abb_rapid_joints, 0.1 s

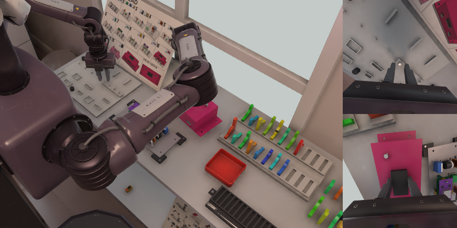R joints 96 8 -113 61 -73 16 61, 586 -60 108, 0 0 -100, -99 11 0, 40. L joints 101 55 -125 100 -63 1 -5, 464 304 48, 0 0 -100, 65 -76 0, 23. Torso joints 820. Base. Camera -73 -594 1038, 46 44 -77, 69 -73 0
T_ROB_R: MoveAbsJ [96.4,7.9,-113.3,61.4,-72.6,15.8,61.0], vmax, fine, tool0;
T_ROB_R: g_MoveTo 39.6;
T_ROB_L: MoveAbsJ [100.7,54.5,-125.4,100.0,-62.5,1.3,-5.4], vmax, fine, tool0;
T_ROB_L: g_MoveTo 22.8;
Set_torso [820.4];
Set_base [0.0,0.0,0.0];

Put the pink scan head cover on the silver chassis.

T_ROB_R: MoveAbsJ [102.2,8.8,-114.8,67.5,-72.9,19.4,64.9], vmax, fine, tool0;
T_ROB_R: g_MoveTo 0.0;
T_ROB_L: MoveAbsJ [100.9,54.7,-125.4,100.2,-62.6,1.3,-5.4], vmax, fine, tool0;
Set_base [-0.1,0.2,0.0];
